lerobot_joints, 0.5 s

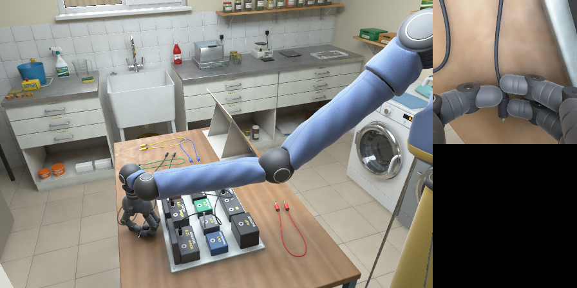R joints 39 22 21 49 52 -93 149, 809 -761 2, 0 0 -100, -63 78 0, 0, tips 0 -14 157, 15 3 159, -15 13 160. Torso joints 943. Base. Camera 1113 112 871, -53 -69 -50, -78 62 -3
{"j1.pos": 38.8, "j2.pos": 21.7, "j3.pos": 20.8, "j4.pos": 48.7, "j5.pos": 52.4, "j6.pos": -93.4, "j7.pos": 149.3, "grip.pos": 0, "thumb_x.pos": 0.0, "thumb_y.pos": -14.5, "thumb_z.pos": 157.0, "index_x.pos": 15.2, "index_y.pos": 3.5, "index_z.pos": 158.8, "middle_x.pos": -15.2, "middle_y.pos": 13.1, "middle_z.pos": 159.6, "t1.pos": 942.7, "forward.pos": 0.0, "left.pos": 0.0, "turn_left.pos": 0.0}

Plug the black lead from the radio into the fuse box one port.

{"j1.pos": 38.8, "j2.pos": 21.9, "j3.pos": 20.3, "j4.pos": 48.9, "j5.pos": 52.6, "j6.pos": -93.8, "j7.pos": 149.3, "grip.pos": 0, "thumb_x.pos": 0.0, "thumb_y.pos": -3.3, "thumb_z.pos": 150.9, "index_x.pos": 15.2, "index_y.pos": -4.2, "index_z.pos": 153.8, "middle_x.pos": -15.2, "middle_y.pos": 1.1, "middle_z.pos": 154.3, "t1.pos": 942.6, "forward.pos": 0.0, "left.pos": 0.0, "turn_left.pos": 0.0}
